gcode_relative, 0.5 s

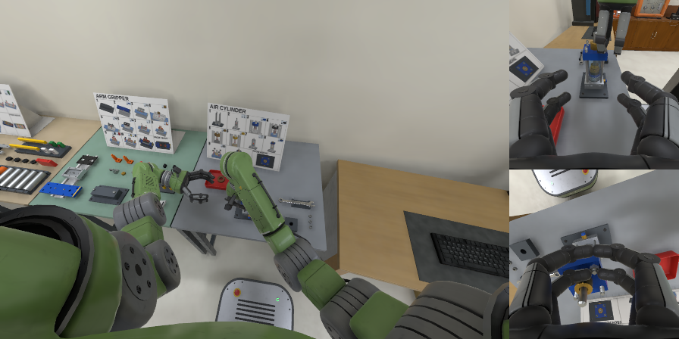R 419 110 150, 0 0 -100, 26 97 0, 0, tips 18 -7 130, 18 5 130, -18 12 130, -18 -12 130. L 461 259 160, 0 -97 -26, -100 0 0, 72, tips 18 44 147, 18 -44 147, -18 -43 147, -18 44 146. Base. Camera 106 13 829, 58 8 -81, 14 -99 0

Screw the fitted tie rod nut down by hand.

T1 G91 G1 X6.3 Y9.8 Z-0.1 A0.3 B0.1 C-34.2 S0.0
T1 M100 (thumb) 0.0 3.2 -2.3
T1 M100 (index) 0.0 -3.6 -3.0
T1 M100 (middle) 0.0 -4.2 -2.7
T1 M100 (ring) 0.0 4.9 -3.5
T2 G91 G1 X0.0 Y0.0 Z0.0 A0.0 B0.0 C0.0 S71.9
